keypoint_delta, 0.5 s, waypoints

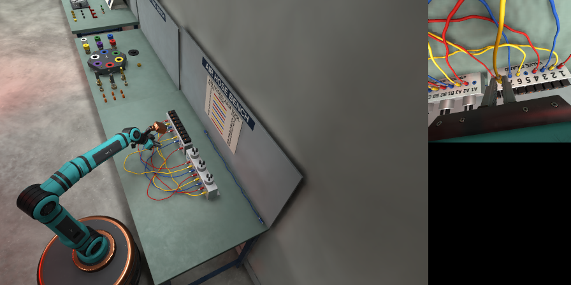R -237 1329 1046, 58 75 32, -49 1 87, 12. Base. Camera 1450, 7 77 63, 100 -9 0

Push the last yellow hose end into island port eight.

R574549542498499506513499485 B500500500
